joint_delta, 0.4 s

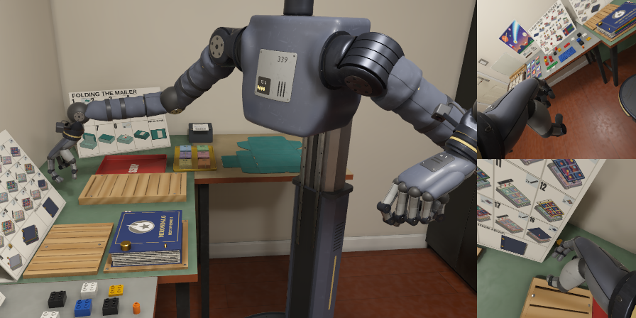R joints 4 53 7 69 46 -64 29, 450 -623 93, -10 26 -96, 68 -69 -25, 38, tips 15 20 124, 24 74 125, 6 73 125, -10 40 66, -21 39 60. L joints -47 34 73 135 93 -90 -33, 229 434 303, 0 0 -100, -88 48 0, 22, tips 16 -21 107, 17 -73 108, 6 -44 74, -10 -40 66, -21 -39 60. Torso joints 810. Base. Camera 823 685 631, -61 -71 -35, -76 65 2

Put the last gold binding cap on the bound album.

R597454448330388755395501t499500500i500500500m500500500r500500500l501500500 L500500500500500500499499t500500500i500500500m500500500r500500499l500500500 B500500500
